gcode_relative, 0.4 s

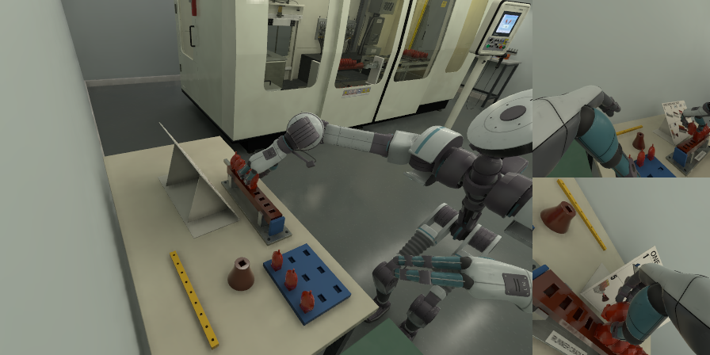R 739 -489 180, -2 -49 -87, 100 -6 1, 38, tips 21 27 153, 34 86 155, 9 86 154. L 711 103 322, 8 -76 -65, -89 24 -39, 119, tips 21 14 152, 30 -130 154, 6 -130 154. Base. Camera 1212 187 769, -50 -64 -58, -82 56 9

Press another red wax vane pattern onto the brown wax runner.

T1 G91 G1 X-6.0 Y0.1 Z-6.5 A0.2 B0.1 C-0.2 S23.4
